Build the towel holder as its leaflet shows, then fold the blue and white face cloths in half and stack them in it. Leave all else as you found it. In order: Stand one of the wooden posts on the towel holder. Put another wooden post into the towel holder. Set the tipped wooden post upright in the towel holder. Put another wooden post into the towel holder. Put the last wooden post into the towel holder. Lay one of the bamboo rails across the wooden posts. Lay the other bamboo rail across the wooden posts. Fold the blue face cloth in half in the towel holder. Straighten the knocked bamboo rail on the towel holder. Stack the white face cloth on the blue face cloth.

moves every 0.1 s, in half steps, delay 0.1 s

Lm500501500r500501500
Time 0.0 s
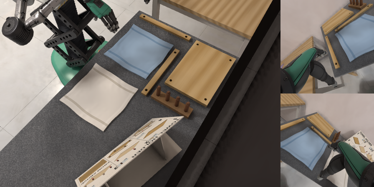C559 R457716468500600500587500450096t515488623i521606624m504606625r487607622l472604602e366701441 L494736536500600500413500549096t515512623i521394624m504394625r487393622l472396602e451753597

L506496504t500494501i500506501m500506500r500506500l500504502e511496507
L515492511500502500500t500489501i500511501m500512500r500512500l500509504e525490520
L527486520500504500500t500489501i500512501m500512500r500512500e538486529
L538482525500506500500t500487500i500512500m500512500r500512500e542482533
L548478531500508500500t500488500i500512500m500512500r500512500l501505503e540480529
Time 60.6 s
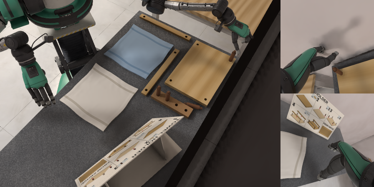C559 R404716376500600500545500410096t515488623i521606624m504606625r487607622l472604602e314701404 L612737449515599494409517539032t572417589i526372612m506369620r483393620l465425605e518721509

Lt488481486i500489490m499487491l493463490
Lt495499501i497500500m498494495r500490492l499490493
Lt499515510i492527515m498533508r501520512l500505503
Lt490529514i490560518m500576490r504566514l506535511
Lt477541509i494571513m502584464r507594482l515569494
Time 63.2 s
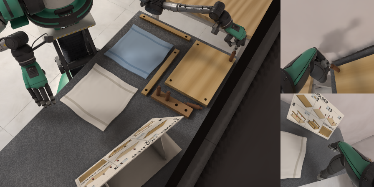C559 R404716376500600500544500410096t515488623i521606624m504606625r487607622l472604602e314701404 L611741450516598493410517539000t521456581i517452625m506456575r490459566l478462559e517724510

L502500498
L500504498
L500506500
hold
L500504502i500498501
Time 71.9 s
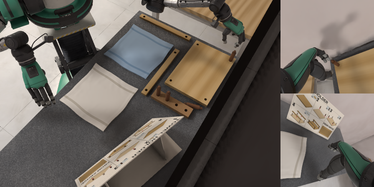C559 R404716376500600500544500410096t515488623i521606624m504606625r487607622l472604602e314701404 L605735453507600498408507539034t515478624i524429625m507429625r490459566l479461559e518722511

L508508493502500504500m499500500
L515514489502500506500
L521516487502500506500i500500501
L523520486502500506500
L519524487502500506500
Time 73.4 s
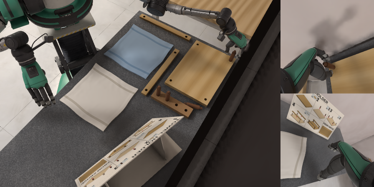C559 R404716376500600500544500410096t515488623i521606624m504606625r487607622l472604602e314701404 L612752449500600500408500539034t515478624i524428626m506428625r490459566l479461559e519718502

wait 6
L498498500
hold
L500498500
hold
Lt500499500i500503500m500501500
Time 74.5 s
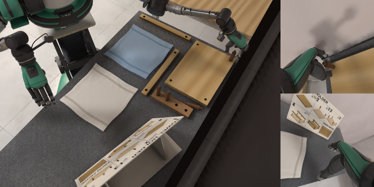C559 R404716376500600500544500410096t515488623i521606624m504606625r487607622l472604602e314701404 L612752449500600500408500539034t515478624i524428626m506428625r490459566l479461559e519718502

Lt500493500i500508500m500506500
L502498500t500489500i500507499m500511500
Lt500490500i500507499
Lt500496500i500505500m500505500
Li500501500
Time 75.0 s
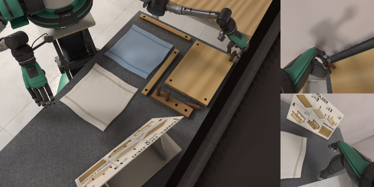C559 R404716376500600500544500410096t515488623i521606624m504606625r487607622l472604602e314701404 L612752449500600500408500539015t515468625i524438625m506438625r490459566l479461559e519718502

Lt500496498i500502499m500502499r500500499l500500499
Lt501491497i499503498m500504498r500500497l500500497
L500500500t501491497
Lt501492498i499504499m500505498r500500497l501499497
Lr500500497l501499498
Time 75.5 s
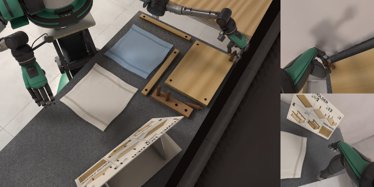C559 R404716376500600500544500410096t515488623i521606624m504606625r487607622l472604602e314701404 L612752449500600500408500539013t515467623i523438625m506439625r490459563l479461556e519718502

Lt500492498l501499498
Li500505499r500500497l500500498
Lt500491497m500505498l500500498
Lt500490497r500499497l500500498
L498496500m500506498l500499498
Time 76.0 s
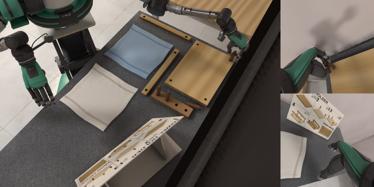C559 R404716376500600500544500410096t515488623i521606624m504606625r487607622l472604602e314701404 L612752449500600500408500539012t515467624i524439625m506439625r490459559l479460553e519718502

Li499505498r500499498
L500494502t501489497r500499498l500499499
Ll500499499
L500494500r499499499
Lt501488497i499505499r499499499
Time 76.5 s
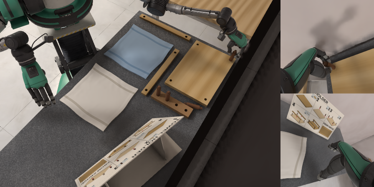C559 R404716376500600500544500410096t515488623i521606624m504606625r487607622l472604602e314701404 L612751449500600500408500539012t515467624i524439624m506440625r490458556l478458551e519718502

hold
hold
hold
L500494502
L500490502
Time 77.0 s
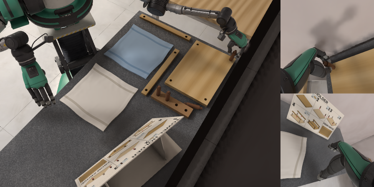C559 R404716376500600500544500410096t515488623i521606624m504606625r487607622l472604602e314701404 L612751449500600500408500539012t515466624i524439625m506439625r490457556l478458551e519718502

L500488500
L498486500
L498484500
L500484500
L500486500
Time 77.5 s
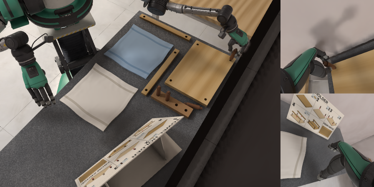C559 R404716376500600500544500410096t515488623i521606624m504606625r487607622l472604602e314701404 L612747449500600500408500539012t515466624i524439625m506439625r490457556l478458551e519717502

L500490502
L500492500
hold
hold
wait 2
L500502504498500498500
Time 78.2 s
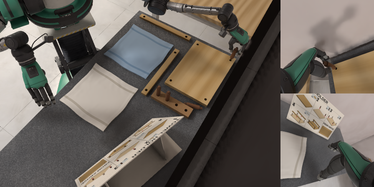C559 R404716376500600500544500410096t515488623i521606624m504606625r487607622l472604602e314701404 L612746449500600500408500539012t515466624i524439625m506439625r490457556l478458551e520716501

L500506506494500496500
L500510506
L500508502
L498508500
L498508498
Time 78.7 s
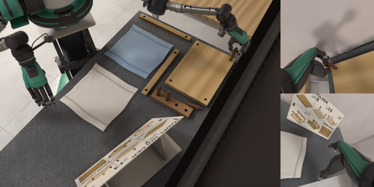C559 R404716376500600500544500410096t515488623i521606624m504606625r487607622l472604602e314701404 L612747449502600497408503539012t515466624i524439625m506439625r490457556l478458551e519718504

L500506500
L500506500
L500506500
L500508500
L500508500
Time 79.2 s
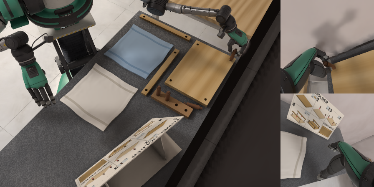C559 R404716376500600500544500410096t515488623i521606624m504606625r487607622l472604602e314701404 L612749449502600497408503539012t515466624i524439625m506439625r490457556l478458551e519719504

L500506500
hold
hold
hold
L498502500
L498506500
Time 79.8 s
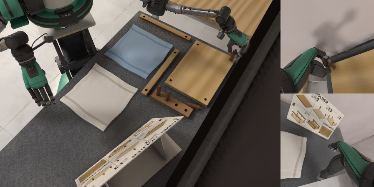C559 R404716376500600500544500410096t515488623i521606624m504606625r487607622l472604602e314701404 L612751449502600497408503539012t515466624i524439625m506439625r490457556l478458551e518719504

hold
L500504500
hold
hold
hold
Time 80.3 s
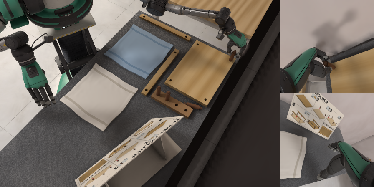C559 R404716376500600500544500410096t515488623i521606624m504606625r487607622l472604602e314701404 L612752449502600497408503539012t515466624i524439625m506439625r490457556l478458551e518720504

L500500500
L500502500
L498502500
L498502500
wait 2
L500504500
L500506500
L500508500
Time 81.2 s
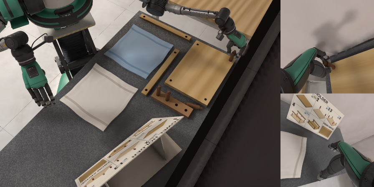C559 R404716376500600500544500410096t515488623i521606624m504606625r487607622l472604602e314701404 L612752449502600497408503539012t515466624i524439625m506440625r490457556l478458551e518720504

hold
L500508500500500500500t501489496i499506498m500507497
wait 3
L500510500
L500512500
L498514500
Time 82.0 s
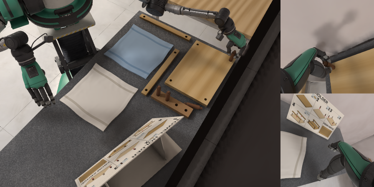C559 R404716376500600500544500410096t515488623i521606624m504606625r487607622l472604602e314701404 L612753449503600497408504539012t515467624i524440625m507440624r490457556l478458551e518720504

L498514500
hold
hold
L500506500
hold
hold
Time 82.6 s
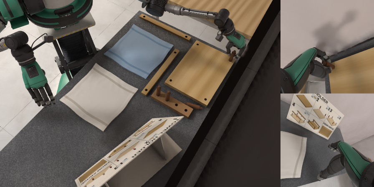C559 R404716376500600500544500410096t515488623i521606624m504606625r487607622l472604602e314701404 L612754449502600497408503539011t515466624i524440625m507440624r490457556l478458551e518721504

L500504500
L500502500
L500500500
L502500500
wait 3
L500498500
hold
L500496500
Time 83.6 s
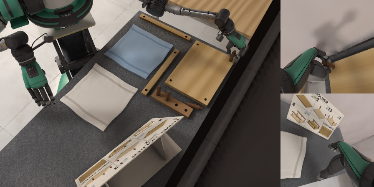C559 R404716376500600500544500410096t515488623i521606624m504606625r487607622l472604602e314701404 L612754449502600497408503539012t515467624i524439625m507440624r490457556l478458551e518720504

hold
hold
hold
L500492500
L500488500
L498482500
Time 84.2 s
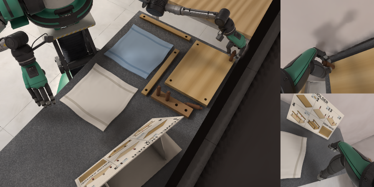C559 R404716376500600500544500410096t515488623i521606624m504606625r487607622l472604602e314701404 L612752449502600497408503539012t515467624i524439625m507440624r490457556l478458551e518720504

L498480502
L500480502
L500484502
L500486500
L500490500
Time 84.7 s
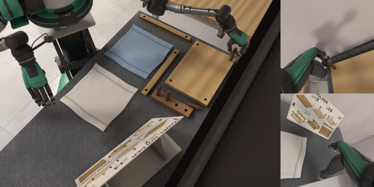C559 R404716376500600500544500410096t515488623i521606624m504606625r487607622l472604602e314701404 L612748449502600497408503539012t515467624i524439625m507440624r490457556l478458551e519719504

L500492500
hold
hold
L500498500
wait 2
Lt502489497i498507498m499505498
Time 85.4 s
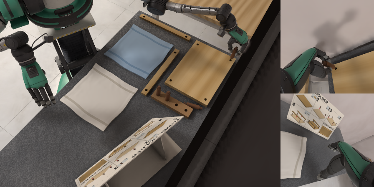C559 R404716376500600500544500410096t515488623i521606624m504606625r487607622l472604602e314701404 L612747449502600497408503539012t515467624i524439625m507440624r490457556l478458551e519718504

hold
L500500500
L500504500
L500508500502500498500
L498510500
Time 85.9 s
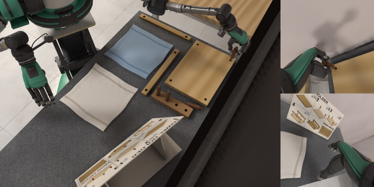C559 R404716376500600500544500410096t515488623i521606624m504606625r487607622l472604602e314701404 L612747449502600497408503539012t516467624i523439625m506440624r490457556l478458551e519719504

L498510500
L500508500
L500506500
L500506500
L500506500
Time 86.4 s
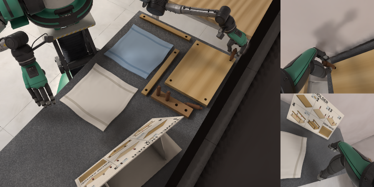C559 R404716376500600500544500410096t515488623i521606624m504606625r487607622l472604602e314701404 L612750449503600498408504539012t516467624i523439625m506440624r490457556l478458551e518720504

L500506500
L500506502
L500506502
L500508500
L498508500
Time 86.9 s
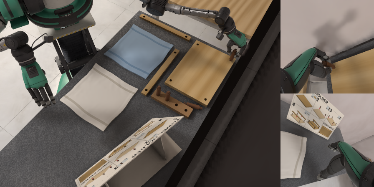C559 R404716376500600500544500410096t515488623i521606624m504606625r487607622l472604602e314701404 L612751449503600498408504539012t516467624i523439625m506440624r490457556l478458551e518720504

L498508500t500489497m500504499
L500506500
L500506500
L500504500
L500504500
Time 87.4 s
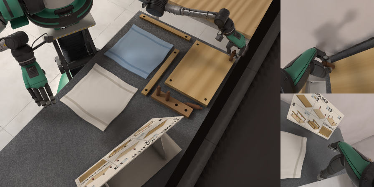C559 R404716376500600500544500410096t515488623i521606624m504606625r487607622l472604602e314701404 L612753449503600498408504539012t515467624i523439625m506440625r490457556l478458551e518721504

L500504500
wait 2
L500502500t500494499i500503499m500503499
Lt500501500i500501500m500501500
L500500502i500499500m500499500
L500498502t500501500i500498500m500498500
